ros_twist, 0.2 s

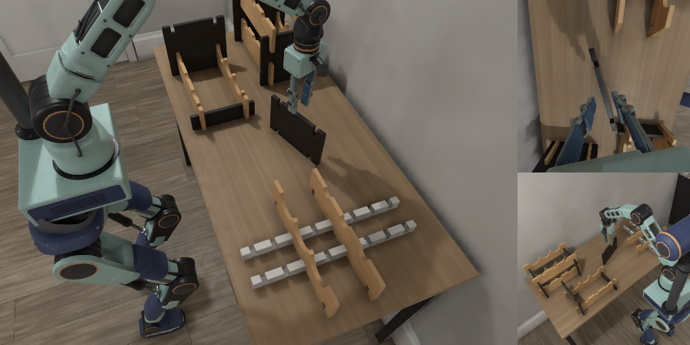R 600 36 923, 0 0 -100, -94 -34 0, 38. Base. Camera 205 -662 1642, 22 56 -80, 93 -36 1

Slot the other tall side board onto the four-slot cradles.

twist: {linear: {x: -0.009, y: -0.006, z: -0.085}, angular: {x: 0.00, y: 0.00, z: 0.00}}
gripper: {position: 0.038}
cmd_vel: {linear: {x: 0.000, y: 0.000}, angular: {z: 0.00}}
